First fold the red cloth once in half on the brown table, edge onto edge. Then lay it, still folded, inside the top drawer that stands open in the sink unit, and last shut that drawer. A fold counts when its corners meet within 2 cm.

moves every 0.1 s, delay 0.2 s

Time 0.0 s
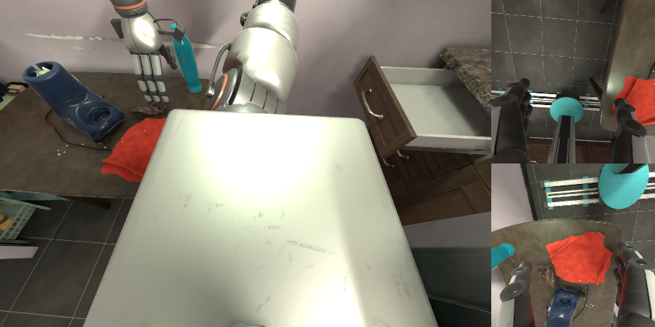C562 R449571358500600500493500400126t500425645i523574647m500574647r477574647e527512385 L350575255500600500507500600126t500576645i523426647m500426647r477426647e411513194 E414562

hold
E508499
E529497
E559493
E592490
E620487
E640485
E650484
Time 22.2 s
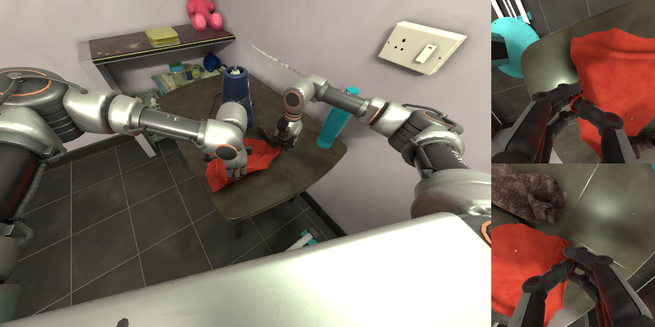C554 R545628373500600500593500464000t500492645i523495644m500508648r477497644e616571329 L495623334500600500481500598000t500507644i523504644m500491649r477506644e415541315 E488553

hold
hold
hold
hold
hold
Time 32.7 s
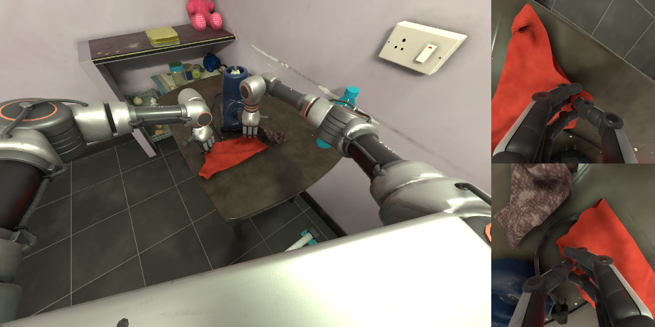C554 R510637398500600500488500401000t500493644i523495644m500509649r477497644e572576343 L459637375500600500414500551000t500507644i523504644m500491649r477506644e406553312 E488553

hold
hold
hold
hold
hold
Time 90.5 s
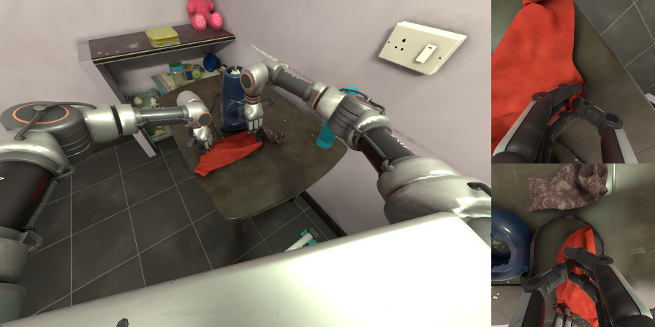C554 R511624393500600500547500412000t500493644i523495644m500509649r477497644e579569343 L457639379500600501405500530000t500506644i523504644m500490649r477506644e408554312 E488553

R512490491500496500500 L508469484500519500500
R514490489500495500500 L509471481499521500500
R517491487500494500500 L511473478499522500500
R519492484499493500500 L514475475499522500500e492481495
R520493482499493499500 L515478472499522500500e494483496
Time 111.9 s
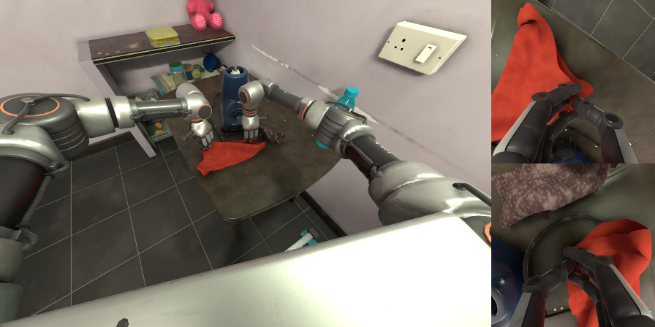C554 R508642398500600500522500402000t500493644i523495644m500509649r477497644e570577342 L458635379500600500413501550000t500506643i523504644m500490649r477506644e409551313 E488553

R500498501 L494510505500497500500
R500498500 L496509503
L498506502501499500500
R500499500 L499502501
hold
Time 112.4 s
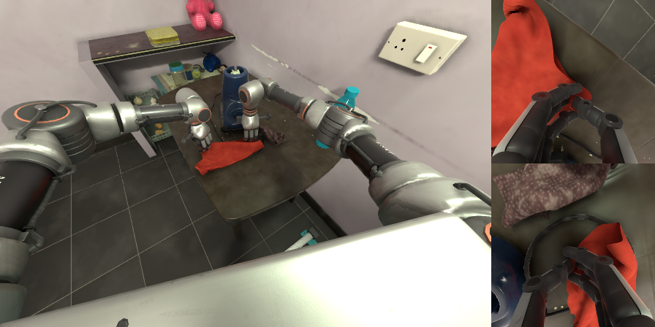C554 R508641398500600500522500402000t500493644i523495644m500509649r477497644e570577342 L455640381501600500412501547000t500506643i523504644m500490649r477506644e410555313 E488553

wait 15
Rt500510495i500501500m500487494r500501500 Lt500491496i500499500m500513494r500499500
Rt500501498i500509502m500495496r500508502 Lt500500499i500491502m500505496r500490502
Rt500489501i500519503m500507498r500519503 Lt500513501i500481503m500492498r500478503
Rt500482501i500522502m500512498r500518502 Lt500520501i500478502m500488497r500474502
Rt500481501m500515498r500519501 Lt500522502m500484499
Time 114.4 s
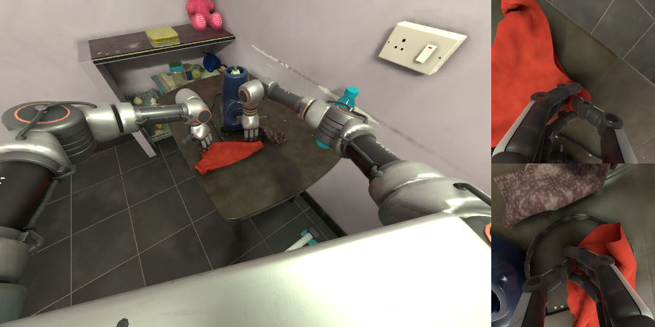C554 R508641398500600500522500402000t500493643i523498644m500510648r477501645e570576342 L455640382501600501411500546000t500506643i523500645m500490649r477502645e409555313 E488553

Rt500487501i500514501m500510500 Lt500514501i500486501m500489500r500486501
Rt500494501 Lt500506500i500491500
Rt500498500 Li500494500m500499500
Lr500498500
hold
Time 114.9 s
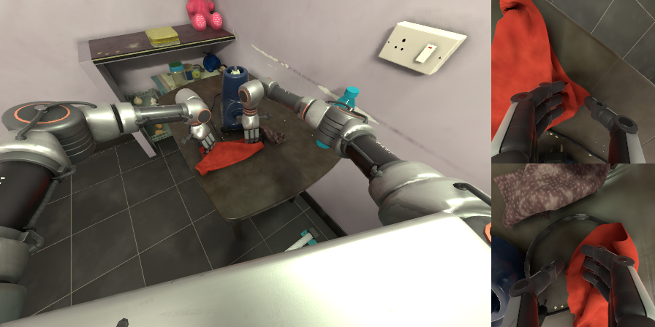C554 R508641398500600500522500402030t500475645i523521647m500523647r477522646e570576342 L455640382501600501411500546033t500526645i523477647m500476647r477477647e409555313 E488553

R500499500 L500499500
hold
R500498500 L500498500
R500496500 L500496500
R500494500 L500494500
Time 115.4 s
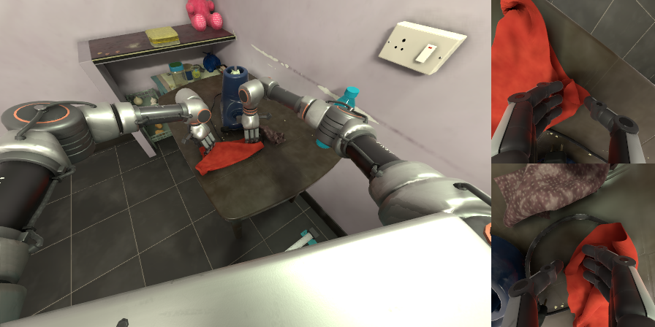C554 R508640398500600500522500402030t500475645i523522647m500523647r477522646e571576342 L455640382501600501411500546032t500526645i523475646m500476647r477476647e409555313 E488553

R500491500 L500491500
R500488500 L500489500
R500485500 L500487500
R500485500 L500486500
R500486500 L500487500e500490501
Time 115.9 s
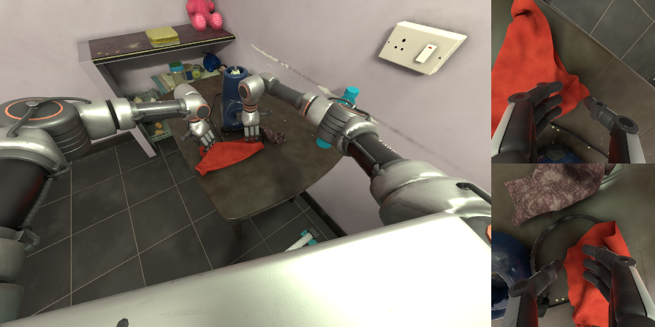C554 R508635398499600500522501402031t500475645i523522647m500523647r477522646e571574343 L455635382501600501411500546032t500526645i523475646m500476647r477476647e408552313 E488553

R500488500500497500500 L499490500499496500500
R500492500500488500500 L499494500499486500500
R500496500500478500500 L499496501500474500500
R500498499500468499500 L499497501500463500500e500497500
R499497499500462499500 L499497500500456500500
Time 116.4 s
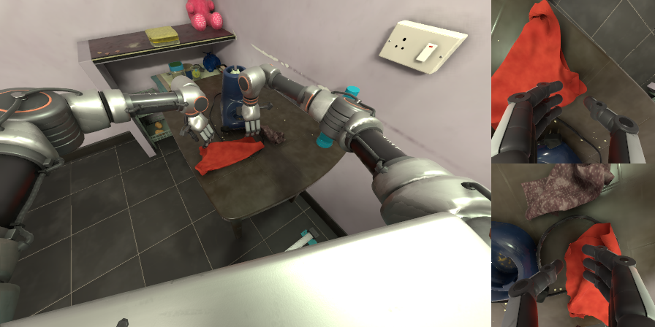C554 R508629398499600501539501408031t500475645i523522647m500523647r477522646e572571344 L455629382500600500404500527032t500526645i523475646m500476647r477476647e408549313 E488553

R499496499500458500500 L499497500500452500500e501495501
R500497500500456500500 L499497500500449500500
R500497500500455500500 L499497501500448500500e501494500
R500497499500455500500 L498498501500448499500
R500498499500454500500 L498497501500447499500e501494501
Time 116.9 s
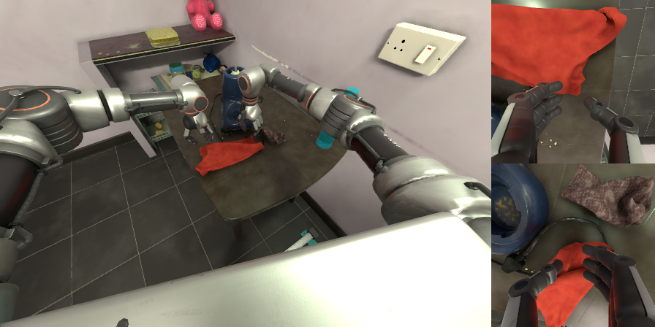C554 R508629398500600500593500463031t500475645i523522647m500523647r477522646e572569344 L454629382500600500420500440032t500526645i523475646m500476647r477476647e408547313 E488553

R499499499500454500500 L499498500500447500500
R499499500500454500500 L499499500500447500500e502492500
R500500500500454500500 L499500500500447500500
R500500499500454500500 L499500501500448500500
R500500499500455500500 L499500501500449499500e501496500
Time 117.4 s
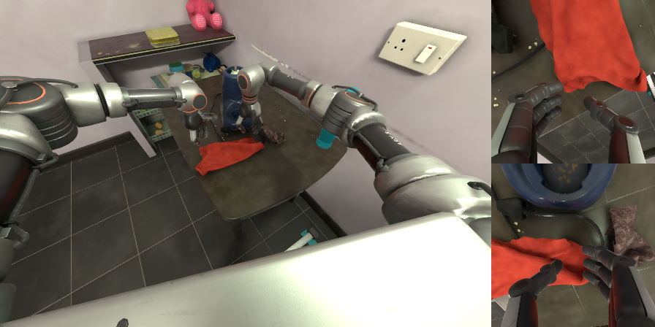C554 R508627397500600500592500539031t500475645i523523647m500523647r477522646e572567345 L453627382500600500497500400032t500526645i523475646m500476647r477476647e409544313 E488553

R500501499500458500500 L499501500500451499500
R499501499500462500500 L499501500500456500500
R499501500500468500500 L499501500500464500500e503494501
R500500500500476500500 L499500500500473500500
R500500500500487500500 L499500500500486500500
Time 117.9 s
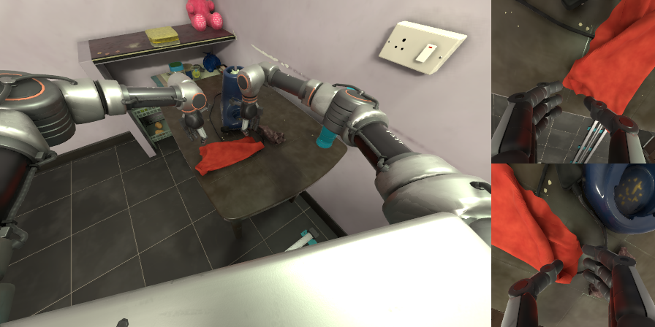C554 R508628397500600500532500595031t500475645i523523647m500523647r477522646e573566345 L453628382500600500580500440032t500526645i523475646m500476647r477476647e410541313 E488553

L500500500500496500500
L500500501
L500500501500500500500
hold
hold
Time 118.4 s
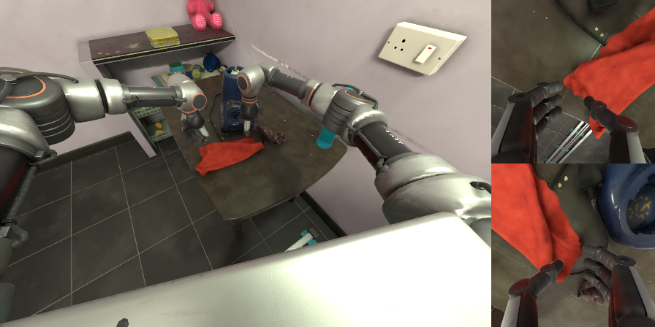C554 R508628397500600500521500598031t500475645i523523647m500523647r477522646e573566345 L453628383500600500587500451032t500526645i523475646m500476647r477476647e410541313 E488553

hold
R500500499
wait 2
L502504498i500501500m500502500r500501500
L505508496t500494500i500506500m500505500r500505500
L507512495t500490500i500510500m500505500
L508514494t500493500i500505500m500505500r500505500
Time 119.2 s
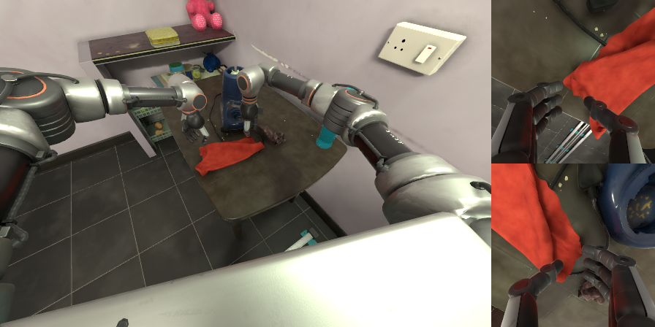C554 R508628397500600500521500598031t500475645i523523647m500523647r477522646e573566345 L453629382500600500587500451032t500526645i523475646m500476647r477476647e410541313 E488553

L509516494i500505500m500505500r500505500
L509516494t500497500i500503500m500505500r500505500
L507515495t500497499i500502499m500501499r500502499
L505514496t500499500i500502500m500502500r500502500
L504512498t500498499m500502499r500502499
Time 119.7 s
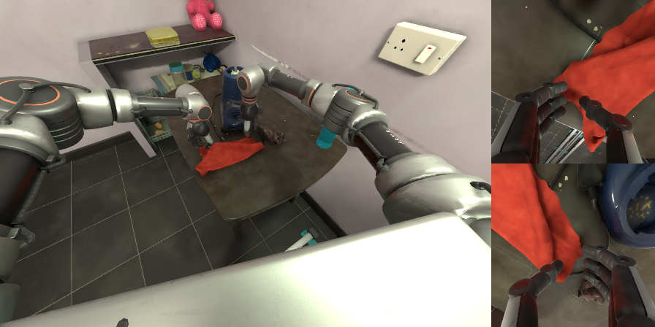C554 R508628397500600500521500598031t500475645i523523647m500523647r477522646e573566345 L458637379500600500587500451016t500518645i523484646m500484647r477483647e412546314 E488553

L502510499t500494498i500503499m500505499r500504499
L500508500t500500501i500499500m500501500r500501500
L500506500t500496499i500502499m500502499r500502499
Lt500493498i500504499m500503499r500504499
Lt500491497i500505499m500504499
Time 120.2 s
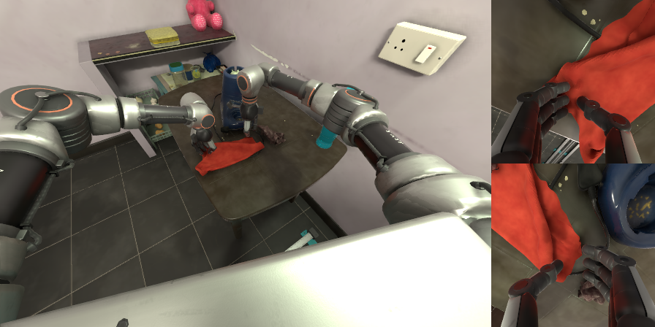C554 R508628397500600500521500598031t500475645i523523647m500523647r477522646e573566345 L459643378500600500587500451010t500515644i523486646m500487646r477486646e413549314 E488553

Lt500494498
Lt500498499i500502500
Lt500501501i500500501m500500501r500500501
Lt500503502i500499501r500499501
Lt500504502i500498501m500499501
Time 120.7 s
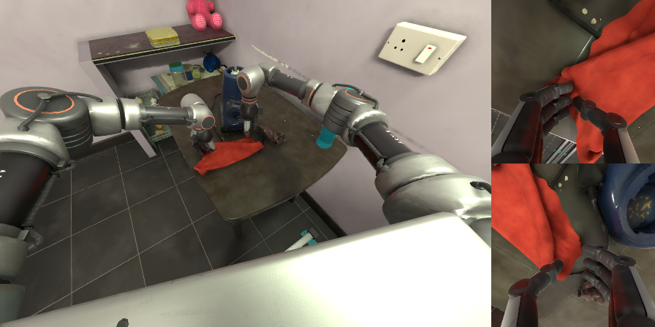C554 R508628397500600500521500598031t500475645i523523647m500523647r477522646e573566345 L459643378500600500587500451001t500509642i523490645m500490645r477490645e413550315 E488553

Li500499501
hold
Lt500502501i500499501
Lr500499501
hold
L499501500t500505501i500495501m500495501r500495501
L498501501t500516502i500483502m500484502r500485501
L497501502t500526501i500474501m500478501r500478501
L497502502t500526500r500481500
L496502501t500523499i500477499m500478499r500479499
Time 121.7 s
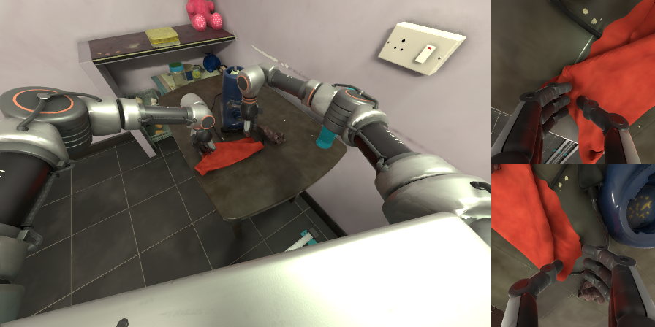C554 R508628397500600500521500598031t500475645i523523647m500523647r477522646e573566345 L459643378500600500587500451012t500516645i523487646m500486647r477485647e413549315 E488553

L496502501t500516498i500482499m500481498r500483498
L497502502t500507499i500485499m500484498
L497501502i500489500m500489499r500498500
L497501501t500499500i500497500m500499500e502497501
L497501501t500494500i500505501m500507501r500506501e502497502
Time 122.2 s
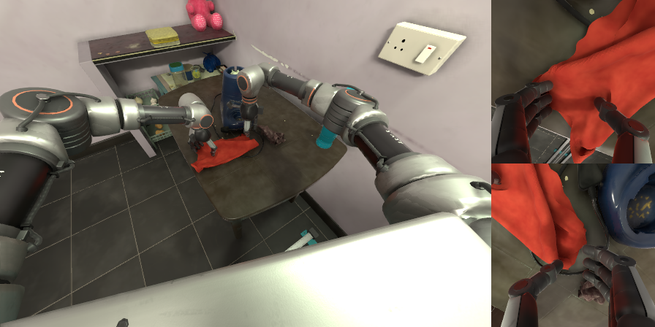C554 R508628397500600500521500598031t500475645i523523647m500523647r477522646e573566345 L457643379500600501587500451069t500542644i523459646m500455645r477456646e412550314 E488553

L498501502t500489499i500509500m500512501r500507500e501500501
L497501502t500487499i500509501m500512501r500507500e499502500
L497501502i500508500m500509500r500506500
L497501501t500504501i500500501m500502500r500501500
L498501501t500510501i500494500m500496500r500496500
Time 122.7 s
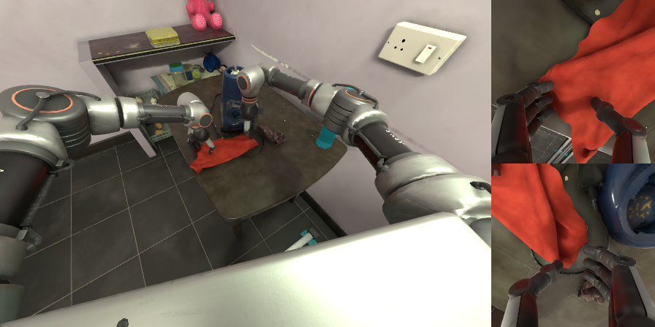C554 R508628397500600500521500598031t500475645i523523647m500523647r477522646e573566345 L455643380500600501587500451051t500532644i523465646m500463646r477464646e412549314 E488553

L498501502i500492500m500494500
L497501502i500492501
L497501501i500494501m500496500
L498501501i500495501
hold
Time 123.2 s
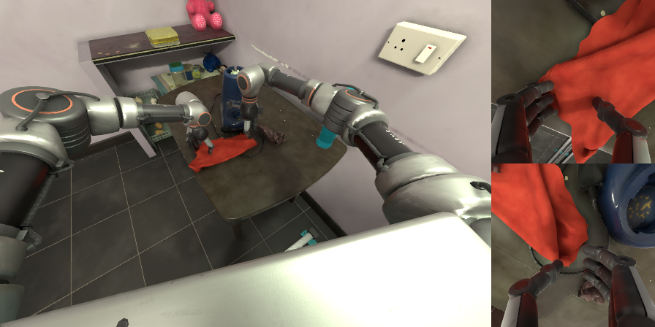C554 R508628397500600500521500598031t500475645i523523647m500523647r477522646e573566345 L454643381500600501587500451061t500539644i523461646m500461646r477461646e412549314 E488553

Lm500501500
Li500498500m500502500
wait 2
Li500499500
hold
Li500500501
Lm500502500
Li500500501
hold
Lm500500501
Li500501500
hold
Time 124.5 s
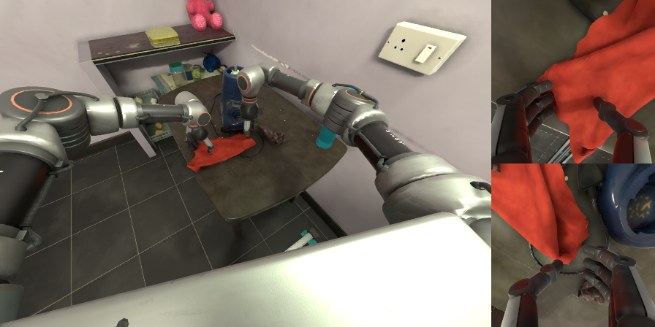C554 R508628397500600500521500598031t500475645i523523647m500523647r477522646e573566345 L454643381500600501587500451061t500540644i523460647m500461646r477461646e412549314 E488553

hold
Lm500500499
hold
hold
Li500501500
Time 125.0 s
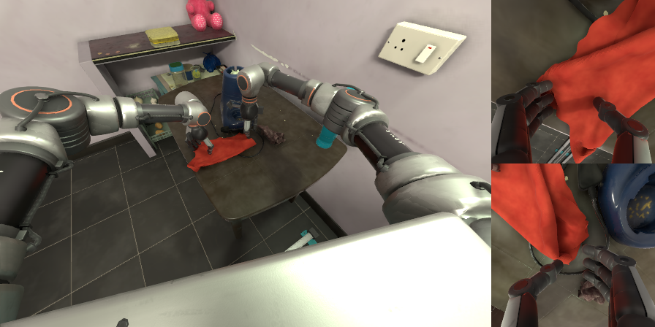C554 R508628397500600500521500598031t500475645i523523647m500523647r477522646e573566345 L454643381500600501587500451061t500540644i523460647m500461646r477461646e412549314 E488553

hold
hold
hold
hold
R495504501i500498500m500498500 Li500501500
R490508502t500504500i500494500m500494500r500496500
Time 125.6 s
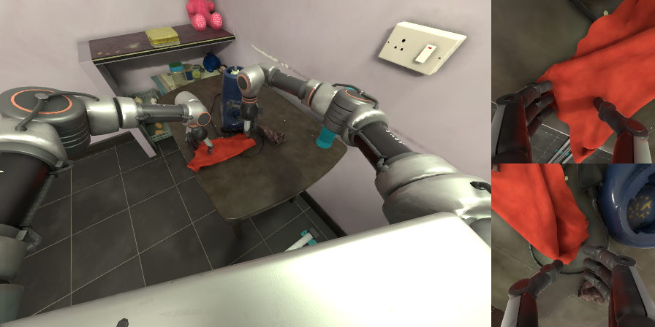C554 R508628397500600500521500598031t500475645i523523647m500523647r477522646e573566345 L454643381500600501587500451061t500540644i523461647m500461646r477461646e412549314 E488553

R485512503 L500502500500500501500
R482514504i500494500m500494500
R482516503t500504500m500496499r500496500 L501502500500500501500
R484516503t500504501m500497500r500496501 Li500501501
R488515503t500504501 L500503499500500501500t500500501
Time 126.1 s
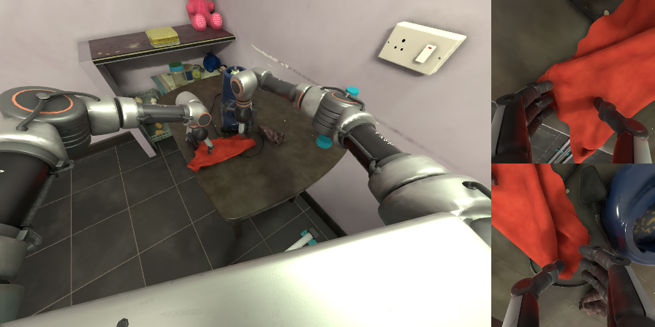C554 R501633398500600500521500598021t500479645i523517647m500517647r477519646e565568345 L454643381499600501587502451061t500540644i523461646m500461646r477461646e412549314 E488553

R491514503t500503499i500497499m500497499r500499499
R495513502t500502500i500500499m500499500r500499500 L500504500500500501500
R498511501i500501500 L500505500
R499509500i500501500 L500506499501500501500t500501500
R499507501 Li500501500
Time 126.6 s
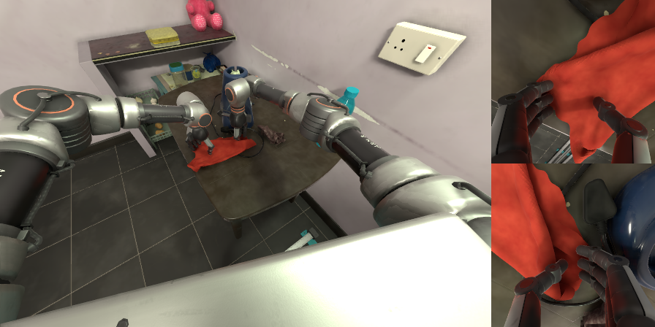C553 R496641399500600500521500598014t500483645i523514646m500514646r477516646e556571344 L454643382498600502587503451061t500540645i523461647m500461646r477461646e413549315 E488553

R500504501
R500502501 Lt500502501
hold
Li500500499
Rr500500499
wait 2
Lt500503501
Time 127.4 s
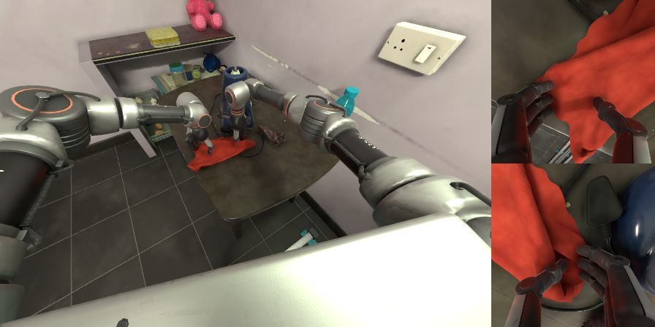C553 R496643399500600500521500598014t500483645i523515646m500515647r477515646e556572343 L454643382498600502587503451061t500540645i523462646m500461646r477461646e412549315 E488553

hold
Rr500500501
L500506500
Lt500503501
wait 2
L499506501t500505500i500498500m500498500r500498500
L497506501t500511500i500492500m500493500r500493500
Rt500501499 L497506501t500519499i500487500m500487500r500487500
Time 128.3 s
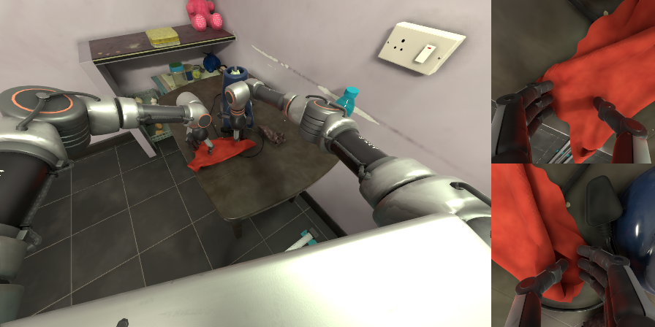C553 R496643399500600500521500598014t500483645i523515646m500515647r477515647e556572343 L454643382498600502587503451061t500540645i523462646m500461646r477461646e412549315 E488553

L497506502t500526498i500482500m500483500r500483500
L498506502t500529497i500482500m500483500r500483500
Rr500500499 L498505501t500527496i500487500m500487500r500487500
Rt500499500m500501500 L497505501t500518496r500493500
Rt500499501 L497504502500500501500t500508498
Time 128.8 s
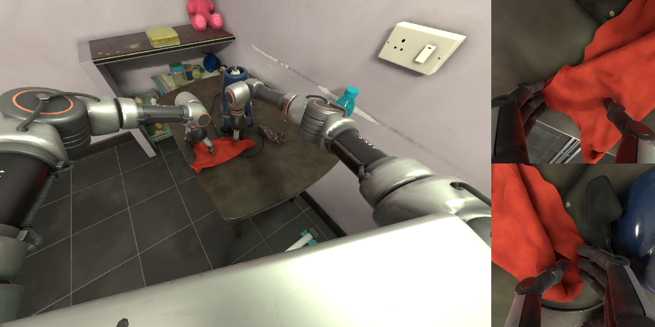C554 R496643399500600500521500598013t500484644i523515646m500514647r477515647e556572343 L452643383498600502587503451105t500565644i523442647m500442647r477442647e412550315 E488553

R500501500 L497503502t500501500
Rr500500501 L497502502t500496501
L497502502t500494502
L497502502t500491503
L496502502t500490504
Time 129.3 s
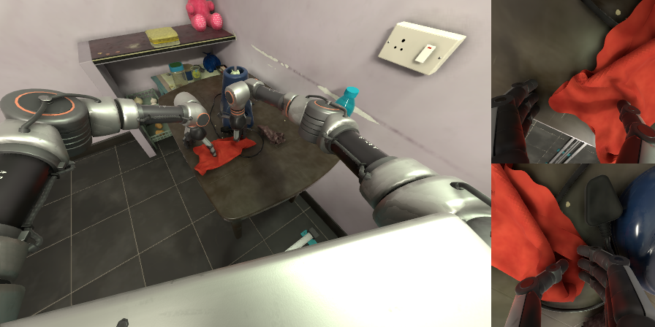C554 R495643399500600500521500598013t500484645i523515646m500515646r477515646e556572343 L451644383498600502587503451122t500577641i523438647m500438646r477438647e412551314 E488553

L496502502t500488504
L496503502t500487504
L496503502500500501500t500487504
Rt500499500 L497503502t500487504
Lt500487503
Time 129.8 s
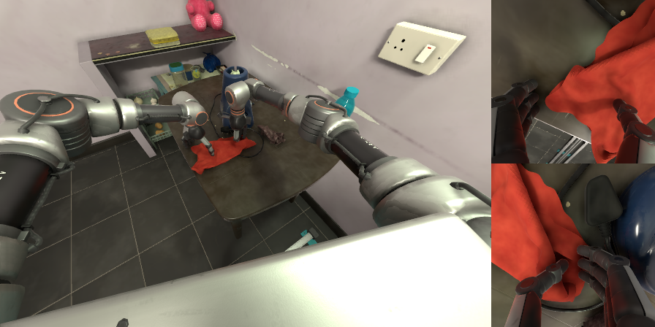C553 R496643399500600500521500598014t500484645i523515646m500515646r477515647e556572343 L449643384499600501587502451115t500571643i523438647m500438646r477438647e411551314 E488553

Lt500488503
Rr500501499 Lt500488502
hold
Rt500499501r500501500 Lt500490502
hold
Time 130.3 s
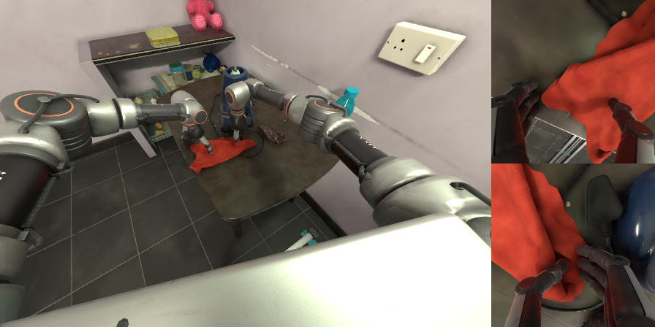C553 R496643399500600500521500598014t500483645i523515646m500515646r477515647e556572343 L449643384499600501587501451109t500565645i523438647m500438646r477438647e411551314 E488553

Rr500500501
hold
hold
Lt500493501
hold
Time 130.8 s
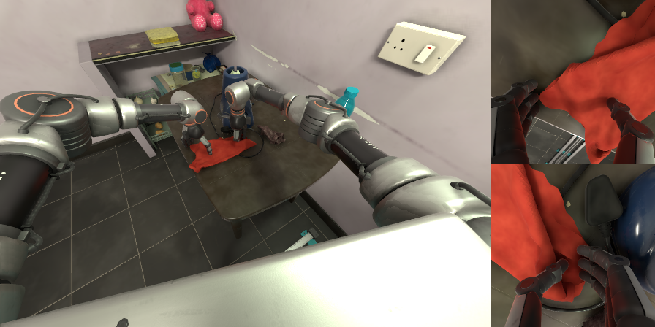C553 R496643399500600500521500598014t500484645i523515646m500515646r477515647e556572343 L449643384499600501587501451107t500563645i523438647m500438646r477438647e411551314 E488553

hold
Rt500498500 Lt500494501
hold
Lt500495501
hold
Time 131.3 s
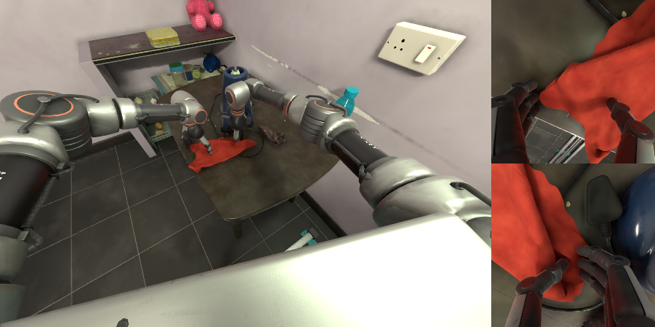C553 R496643399500600500521500598014t500483645i523515646m500515646r477515647e556572343 L449643384499600501587501451107t500563645i523438647m500438646r477438647e411551314 E488553

Lt500495501
Rt500499500
Lt500496501
hold
Rt500500501
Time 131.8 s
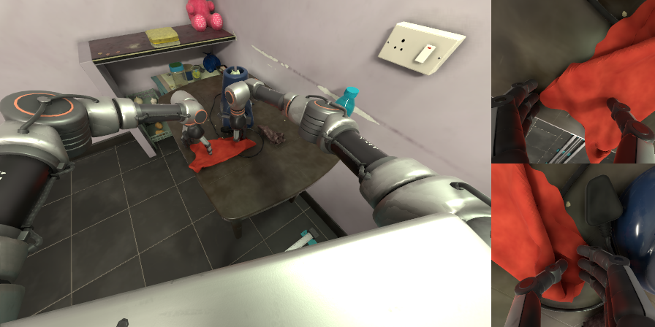C553 R496643399500600500521500598015t500483645i523515646m500515646r477515647e556572343 L449643384499600501587501451108t500563645i523438647m500438646r477438647e411551314 E488553

hold
Rr500500499 Lt500496501
hold
hold
Rr500500501 Lt500497501
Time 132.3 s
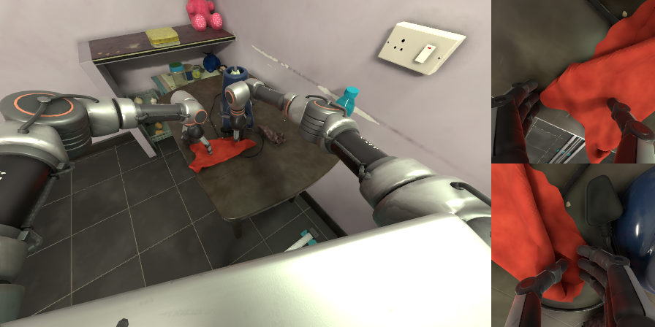C553 R496643399500600500521500598014t500483645i523515646m500515646r477515646e556572343 L449643384499600501587501451108t500563645i523438647m500438646r477438647e411551314 E488553

hold
Rt500500499
Lt500497501
hold
Lt500497501
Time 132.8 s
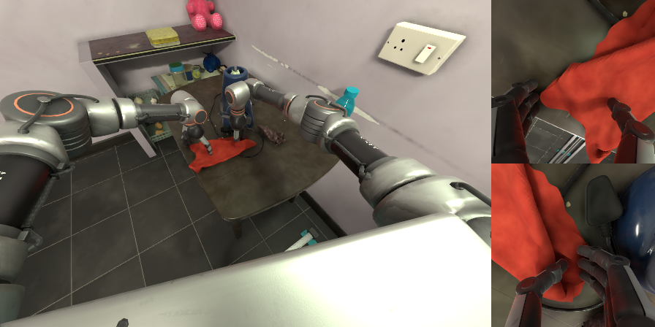C553 R496643399500600500521500598014t500483645i523515646m500515646r477515647e556572343 L449643384499600501587501451108t500564645i523438647m500438646r477438647e411551314 E488553

Rr500500499
hold
Lt500498501
hold
hold
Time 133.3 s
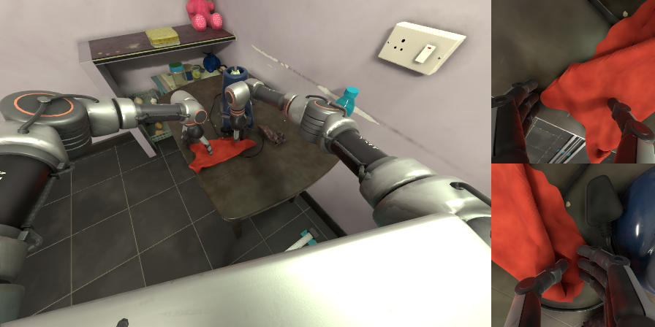C553 R496643399500600500521500598014t500483644i523515646m500515646r477515646e556572343 L449643384499600501587501451109t500564645i523438647m500438646r477438647e411551314 E488553

Rt500500501
Rr500500501
hold
hold
hold
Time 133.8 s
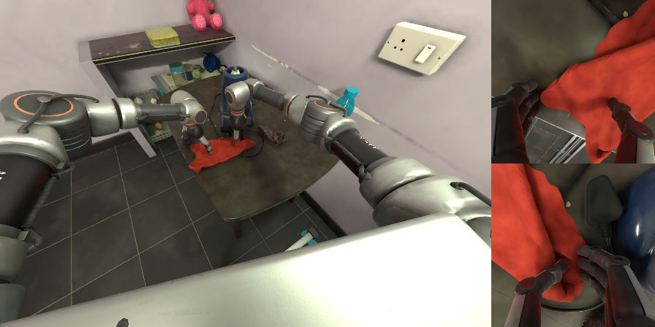C553 R496643399500600500521500598014t500483645i523515646m500515646r477515646e556572343 L449643384499600501587501451109t500564645i523438647m500438646r477438647e411551314 E488553

hold
hold
hold
hold
hold
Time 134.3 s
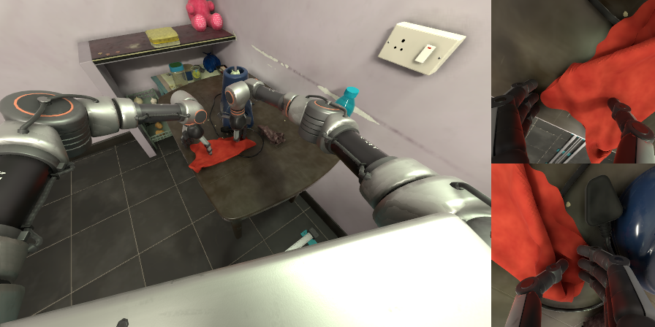C553 R496643399500600500521500598014t500483645i523515646m500515646r477515647e556572343 L449643384499600501587501451109t500564645i523438647m500438646r477438647e411551314 E488553

Rr500500499
hold
Lt500498500
Rr500501500
hold
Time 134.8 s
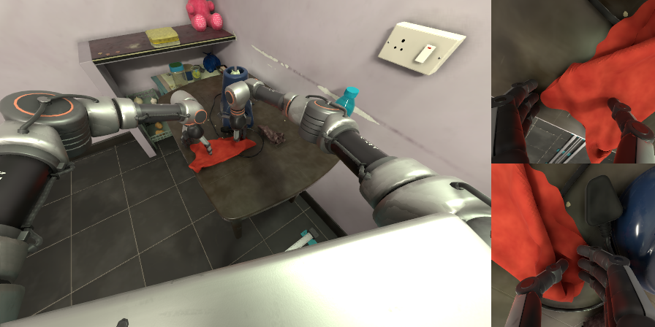C553 R496643399500600500521500598014t500484645i523515646m500515646r477514646e556572343 L449643384499600501587501451109t500564645i523438647m500438646r477438647e411551314 E488553

hold
Lt500498501
hold
hold
Rt500499499 L500504500
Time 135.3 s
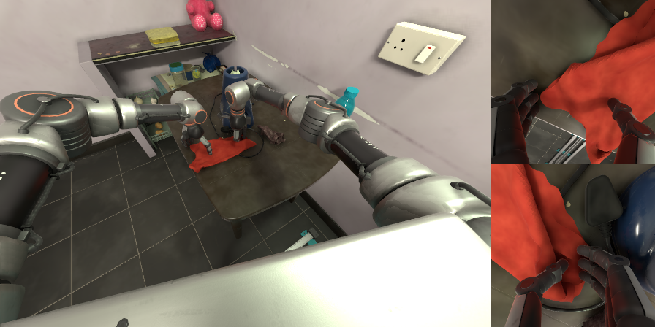C553 R496643399500600500521500598014t500484645i523515646m500515646r477515646e556572343 L449643384499600501587501451109t500564645i523438647m500438646r477438647e412551314 E488553

L501502500502500503500
R502501500 L503501499502500504500
R505501498 L505501498
R509501496 L509501496501500503500
R511501495t500503499i500499500m500498499r500499500 L512502494
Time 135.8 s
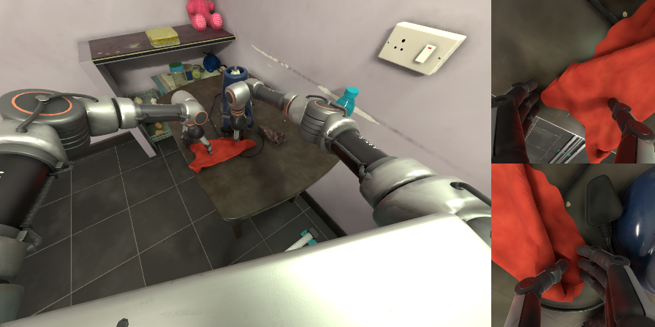C554 R496643399500600500521500598014t500483644i523515646m500515646r477515646e558572343 L449643384497600502587504451108t500563645i523438647m500438646r477438647e412550314 E488553

R513501495t500507498i500496499m500496499r500497499 L513502494
R512500494t500510496i500495498m500494498r500495498 L513503494
R512499494t500509497r500496499 L513502494t500501500
R511497495t500505499 L511499494e506494502
R507492497t500500501i500500501m500500501r500500501 L507493496500500500500e503490501
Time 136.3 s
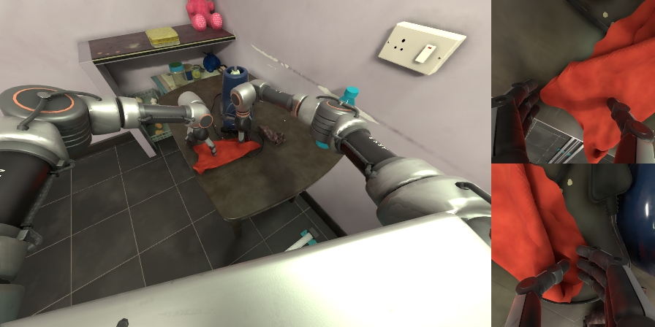C554 R502643396500600501521499598004t500489642i523511645m500511645r477512645e567573344 L455642381496600503587505451107t500563645i523438647m500438646r477438647e414549315 E488553

R503486498t500491504i500505502m500505502r500504502 L504487499500501499500t500501500
R501486499 L501487500499501499500
R500489500 L500490500499500499500
L500495500
R500499500 L500498500
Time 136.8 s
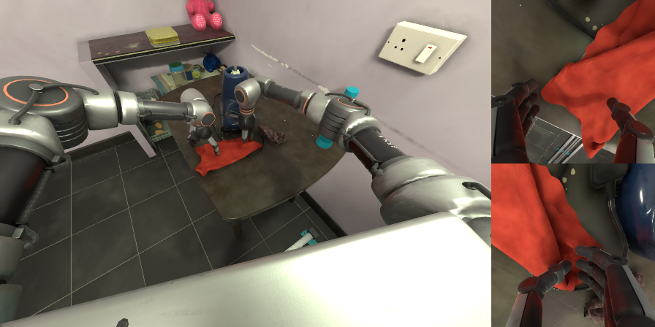C554 R505638394500600500521500598008t500487644i523513646m500513646r477513646e571571344 L458638379497600502587504450108t500564645i523438647m500438646r477438647e414545315 E488553

R500500500m500501500
hold
hold
hold
hold
